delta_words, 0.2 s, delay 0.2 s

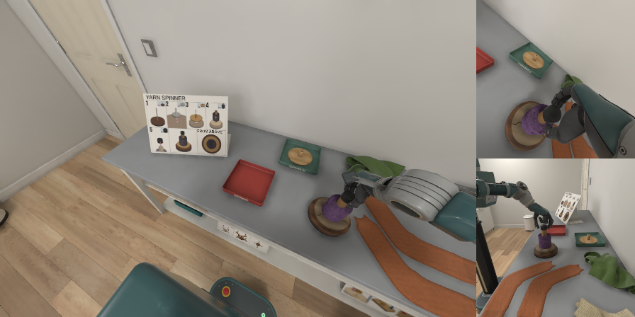R 354 456 246, -1 100 -1, 39 1 92, 44, tips 15 17 124, 23 76 125, 7 77 125, -10 40 66, -22 39 59. Base. Camera 631, 0 75 67, 100 0 0

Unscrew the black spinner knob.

R right 1 away 2 cw 52 tipright 1 open 1t500500500i501500500m500500500r500500500l500500499 B500500500
